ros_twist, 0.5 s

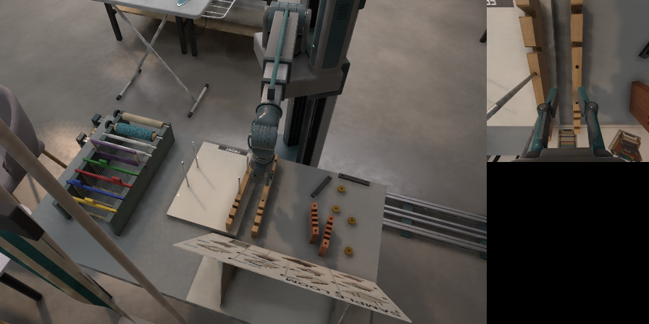R 291 558 103, 0 -1 -100, -87 48 0, 34. Base. Camera 491 1188 1109, -13 -58 -81, -97 22 -1

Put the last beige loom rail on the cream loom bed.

twist: {linear: {x: -0.022, y: 0.008, z: -0.017}, angular: {x: 0.00, y: 0.00, z: 0.01}}
gripper: {position: 0.034}
cmd_vel: {linear: {x: 0.000, y: 0.000}, angular: {z: 0.000}}
